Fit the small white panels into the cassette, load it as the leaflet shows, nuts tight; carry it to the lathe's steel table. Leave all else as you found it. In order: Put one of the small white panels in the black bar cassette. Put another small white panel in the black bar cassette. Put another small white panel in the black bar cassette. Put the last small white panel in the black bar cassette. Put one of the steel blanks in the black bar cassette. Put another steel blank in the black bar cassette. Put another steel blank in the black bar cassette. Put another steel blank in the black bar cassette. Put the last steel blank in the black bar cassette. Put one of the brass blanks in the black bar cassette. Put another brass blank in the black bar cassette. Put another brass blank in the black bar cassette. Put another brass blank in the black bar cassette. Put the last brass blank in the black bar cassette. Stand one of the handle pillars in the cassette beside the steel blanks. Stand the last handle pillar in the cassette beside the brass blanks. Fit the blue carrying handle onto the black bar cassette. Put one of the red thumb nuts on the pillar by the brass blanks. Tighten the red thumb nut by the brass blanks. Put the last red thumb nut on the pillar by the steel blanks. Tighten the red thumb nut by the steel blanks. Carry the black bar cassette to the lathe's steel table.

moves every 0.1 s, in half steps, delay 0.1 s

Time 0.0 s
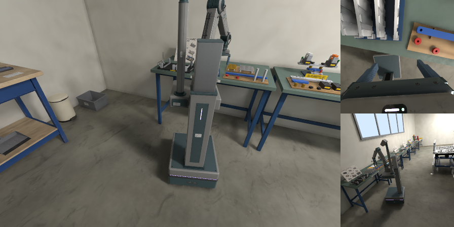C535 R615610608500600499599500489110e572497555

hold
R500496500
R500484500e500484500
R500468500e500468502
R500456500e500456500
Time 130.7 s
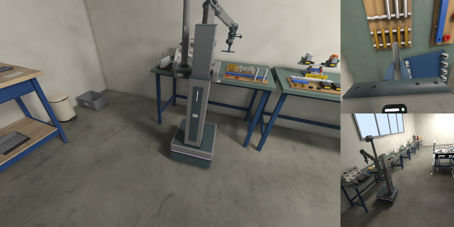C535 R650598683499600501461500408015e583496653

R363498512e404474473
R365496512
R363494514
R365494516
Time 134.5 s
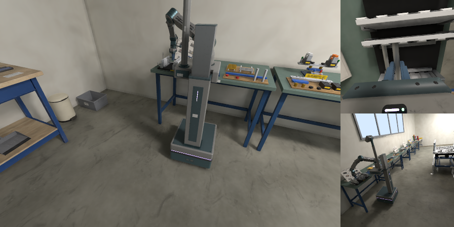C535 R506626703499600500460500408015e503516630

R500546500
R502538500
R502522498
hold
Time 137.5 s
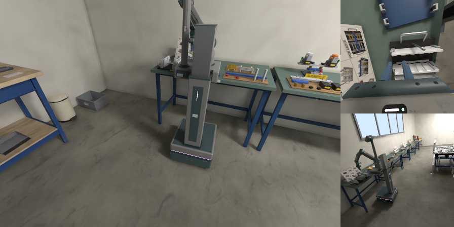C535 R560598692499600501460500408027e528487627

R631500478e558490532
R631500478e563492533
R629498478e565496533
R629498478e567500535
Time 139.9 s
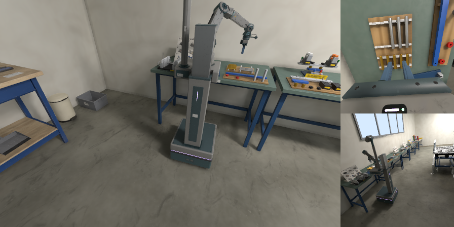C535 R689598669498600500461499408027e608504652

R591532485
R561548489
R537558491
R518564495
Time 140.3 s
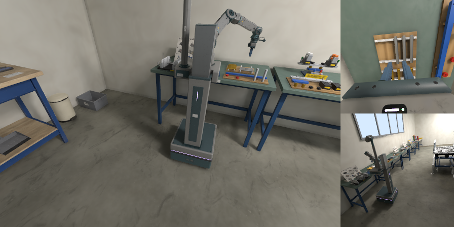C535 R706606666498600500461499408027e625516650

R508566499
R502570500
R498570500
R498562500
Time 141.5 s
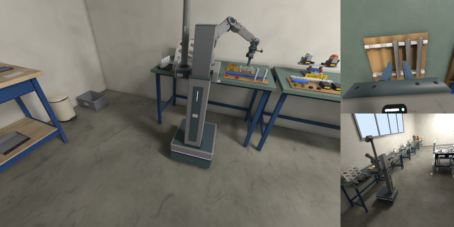C535 R707629666499600500461500408027e631530652

R498538500
R500534500
R502532500
R502530500
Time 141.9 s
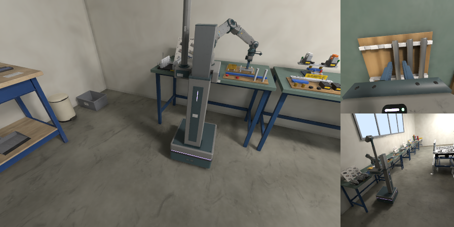C535 R707636666499600500461500408027e632534652

R500518502
hold
hold
hold
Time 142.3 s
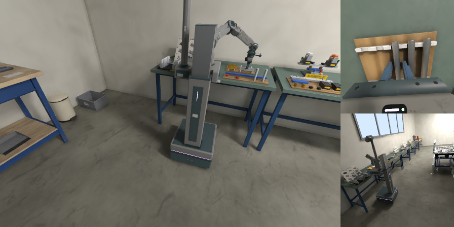C535 R707639666499600500461500408027e633537652

R500500500500500500473
hold
hold
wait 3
R502470500
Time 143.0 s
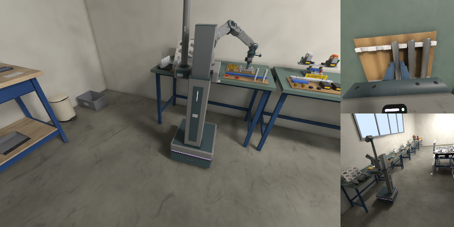C535 R707639666499600500461500408015e633537652

R502438498
R500406500
R494392500
R486386501e466436497
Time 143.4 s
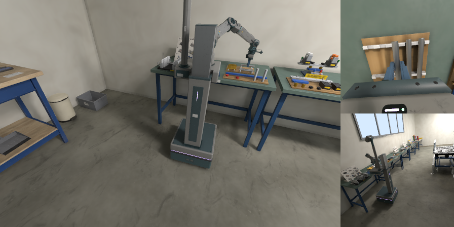C535 R707628666499600501461500408015e631530652

R474390502
R448398504
R420412506
R388442510
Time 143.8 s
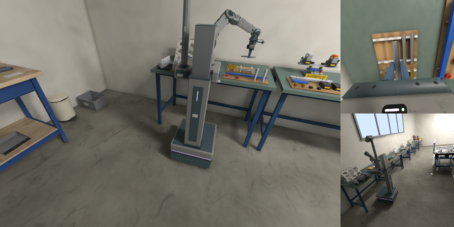C535 R701606667499600501461500408015e622515651

R371470516
R363492520e392444506
R365500520e394454504
R365502520
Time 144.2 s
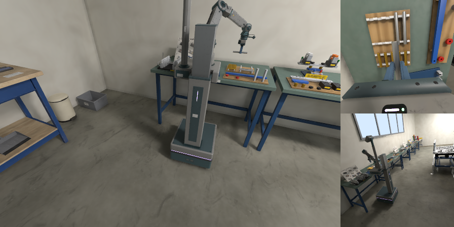C535 R676598670499600501461500408015e600499651

R365502518
R363502516
R363500516
R365500514e408472471
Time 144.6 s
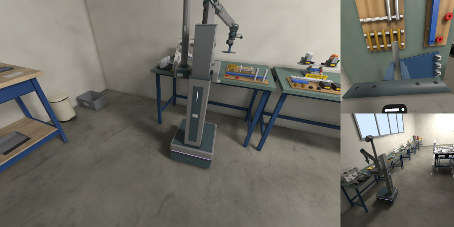C535 R648598674499600501461500408015e580490649

R365500512
R367500514
R367498516
R369500518
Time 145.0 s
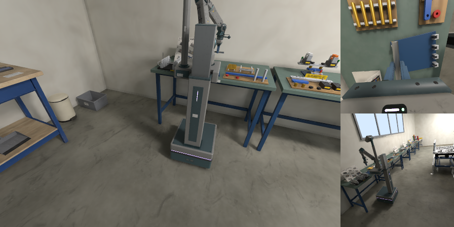C535 R619599677499600501461500408015e561485641

R369502520e423498466
R369504522e423502466
R367502522
R365498522
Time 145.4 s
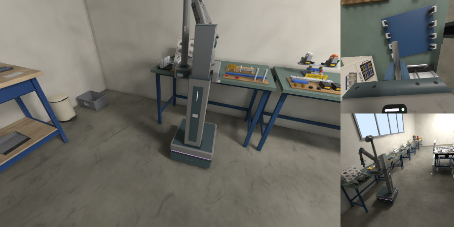C535 R591599682499600500461500408015e545483634

R365496522
R363496522500502500500
R365498520e433518467
R367498518e438522469
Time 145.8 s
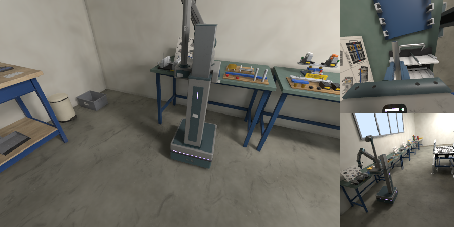C535 R563599686499600500460500408015e531485626

R369498516e444524470
R367498516e446526472
R363496516e448530476
R365498516e450534480
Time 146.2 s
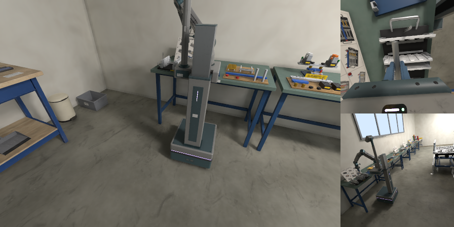C535 R535599690499600500460500408015e518490619

R375502515e455536485
R401516511e462536495
R428536505e468536504
R456554501e473536512
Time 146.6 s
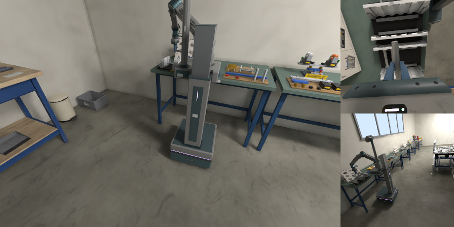C535 R508600694500600500460500408015e508498616

R476562500e479536516
R490562499e483534517
R498554502
R500530502
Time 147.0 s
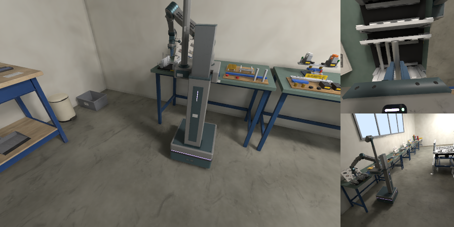C535 R502613694499600500460500408015e503506619

hold
R500498498
hold
hold
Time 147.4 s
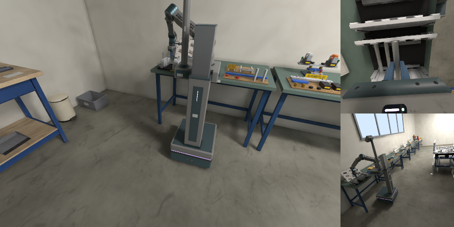C535 R502617694499600500460500408015e502508621

R502498500
hold
hold
R498504500
R496510500
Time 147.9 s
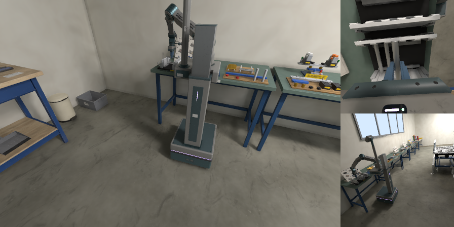C535 R502617694499600500460500408015e502508621

R498514500
R500514500
R502516498
R502520498
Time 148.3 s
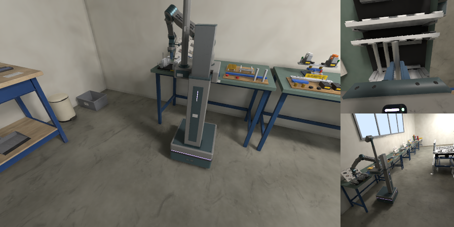C535 R501620694499600500460500408015e501509622

R502532500
R500542500
R500548500
R500548498
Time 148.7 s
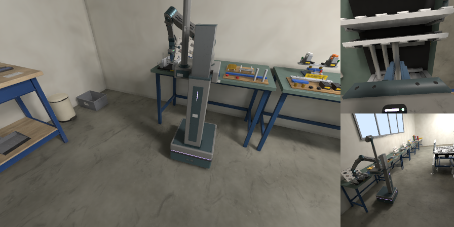C535 R501627694499600500460500408015e500513624

R502544498
R502538500
R502522500
hold
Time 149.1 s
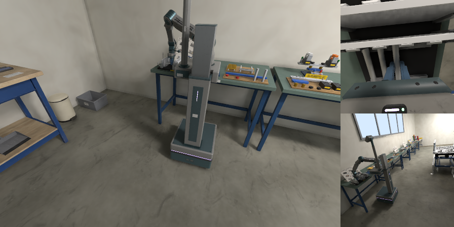C535 R501636694499600500460500408015e499518627

hold
R500500498498500500515
R500500498498500500512
hold
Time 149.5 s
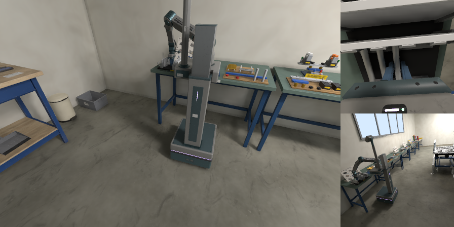C535 R501637694499600500460499408030e499519628

hold
R500486500
R500460500e501480482
R498428500e504462472
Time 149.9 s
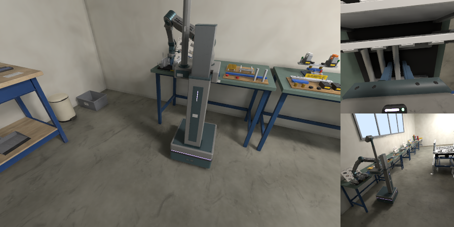C535 R501635694499600499460499408027e499519628

R496402500e511446463
R498388500e517440463
R500386500
R522394496
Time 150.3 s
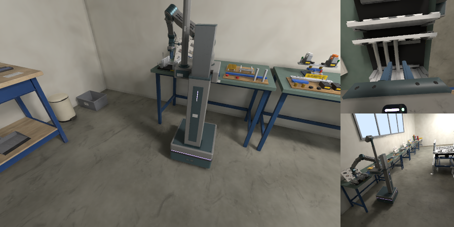C535 R501614694499600500460499408027e501508621

R559406490
R595430483500500500500
R617460477
R629486476e548458502
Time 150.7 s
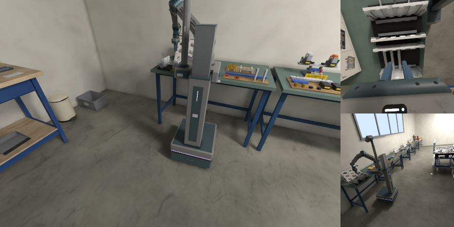C535 R515597691499600500460500408027e510495615

R635498480e547468513
R637502482e552472522
R639502480e556472526
R639502478e558474526
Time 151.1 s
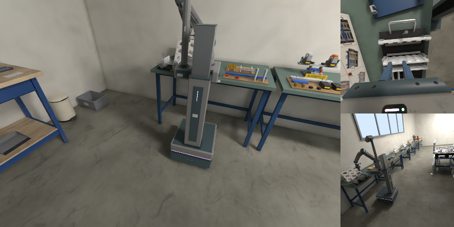C535 R543596686499600500460500408027e521486617

R637500476e560478528
R637500476e560484532
R637502480e561490538
R635504482e563494541
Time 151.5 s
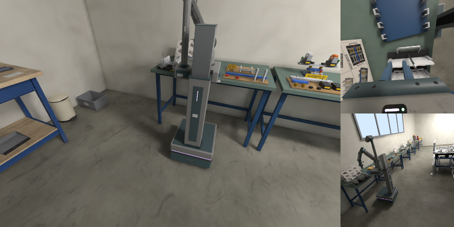C535 R572597681499600500460500408027e534482623

R633504480e565498541
R629500478e565500537
R625498477e565502535
R623498477e567506535
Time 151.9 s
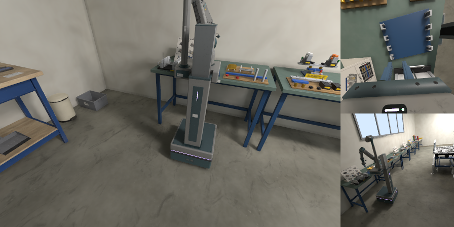C535 R600597677499600500460499408027e548481632

R625498477e569510535
R597500483e554510528
R547500490e527506514
R510500497e504502504
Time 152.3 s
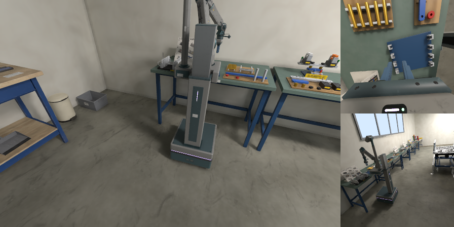C535 R622597672499600500460499408027e562482639

R498498500
hold
hold
R551502490
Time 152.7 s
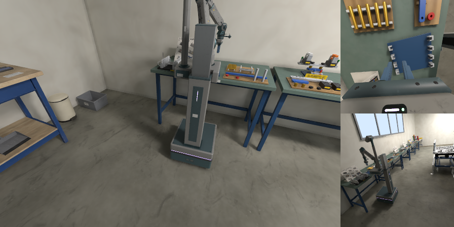C535 R622597672499600500460499408027e563483639

R605504480
R637504476
R635500478e589530532
R629498478502498500500e588534528
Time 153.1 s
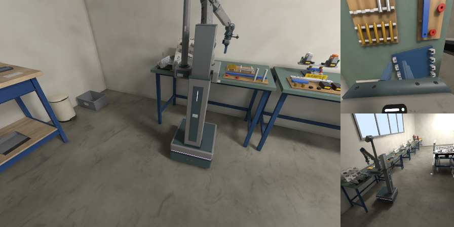C535 R643597668499600500460499408027e575486644

R629498478
R633500476
R634500474
R635502476
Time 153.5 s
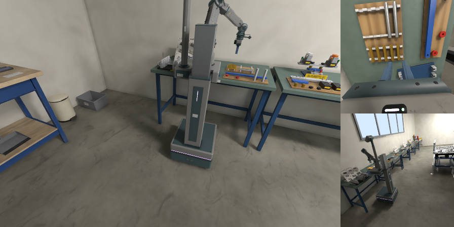C535 R671597663498600500461500408027e594493648

R633506476
R613520480e588560502
R587534486
R556550492
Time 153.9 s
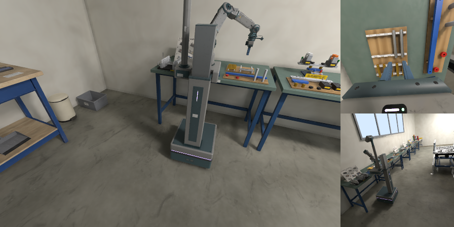C535 R697600658498600500461500408027e616505648

R532562494
R516566495
R506568500
R502568502
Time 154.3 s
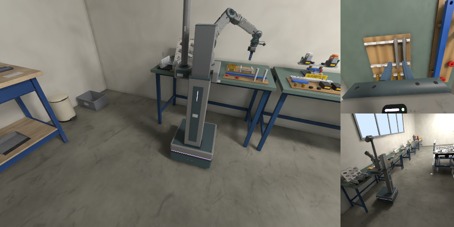C535 R703613657498600500461500408027e625515649

R502566500
R500560498
R498552500
R498530500
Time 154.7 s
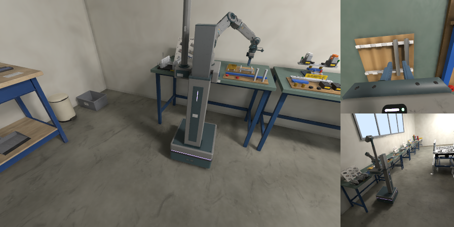C535 R703626657499600501461500408027e629522650

R500512500
hold
hold
R500498500
hold
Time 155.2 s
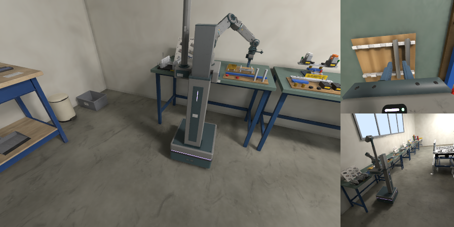C535 R703629657499600501461500408027e630524650

hold
hold
R500514500
R502526500
R502534502e507528508
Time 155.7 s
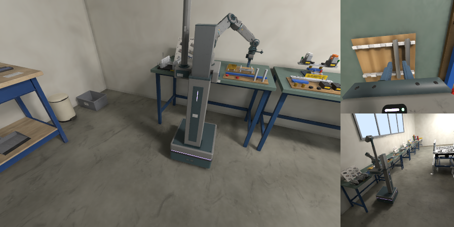C535 R703630657499600501461500408027e630524650

R500534502
R498532502
R500528498
R502516498
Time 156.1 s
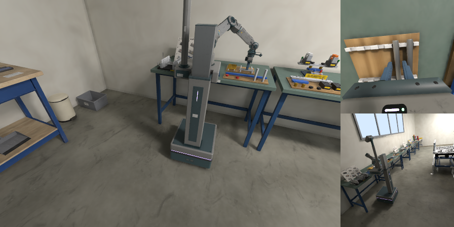C535 R703637658499600501461500408027e631529651

hold
hold
hold
R500500500500500500473
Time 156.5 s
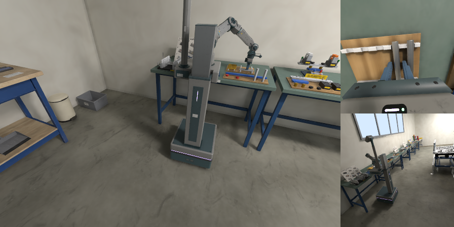C535 R703639657499600501461500408027e632531651

hold
hold
hold
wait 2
R500472500
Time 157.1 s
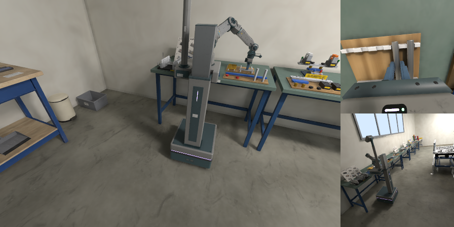C535 R703639657499600501461500408015e632531651

R498442500
R500410500
R498394500
R494384504
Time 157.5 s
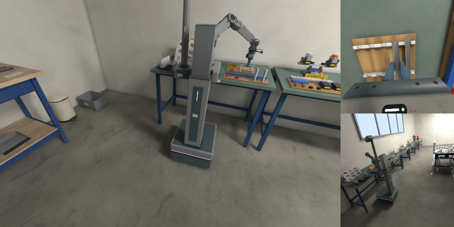C535 R703626657499600501461500408015e629524650

R480384507e458438495
R449398510
R417418510
R389448512
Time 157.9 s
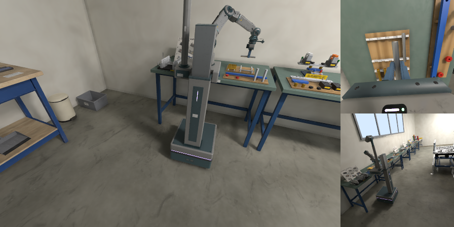C535 R696603659499600501461501408015e620510649

R373472513
R365488514
R363494514e395450492
R363500516
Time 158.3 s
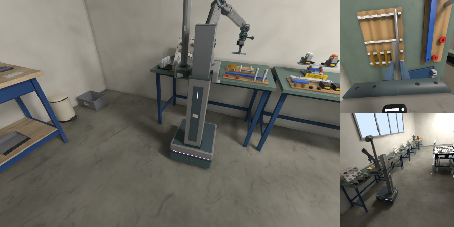C535 R670598662499600501461501408015e599495648

R363506518
R365504518
R367500518
R367498518e411474468
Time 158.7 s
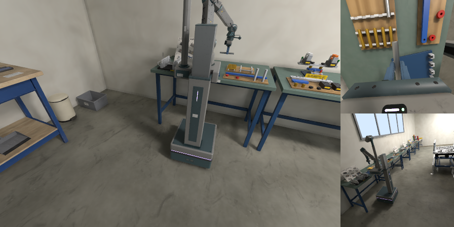C535 R641598666499600501461500408015e579486644

R365500518
R365502518
R367502516
R367498514
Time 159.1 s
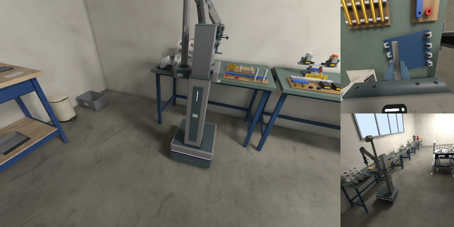C535 R613599670499600501461500408015e560481636

R365496516
R365496514e426498453
R367496514
R365496514
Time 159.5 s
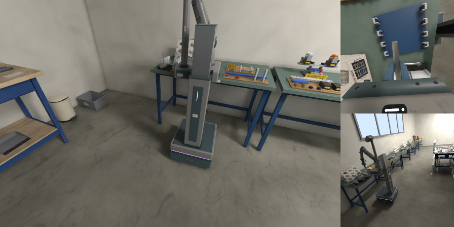C535 R584598673499600501461500408015e545479626

R363496516
R361496516
R361498518
R365498518e438524469
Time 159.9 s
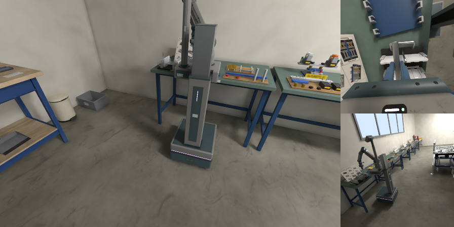C535 R555598677499600501461500408015e531480617

R369498518e438528473
R369496514e444528472
R369496514e448530476
R371498514e450536480
